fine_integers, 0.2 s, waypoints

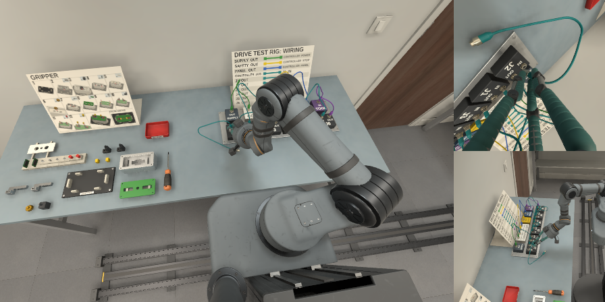R 546 56 106, 71 21 -67, -12 98 17, 17. Base. Head -8 62. Camera 3 160 907, 46 -7 -88, -14 -99 0
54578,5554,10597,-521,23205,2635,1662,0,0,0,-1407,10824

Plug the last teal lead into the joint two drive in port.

56487,5380,10003,2287,23018,3332,0,-6,-10,0,-1427,10819
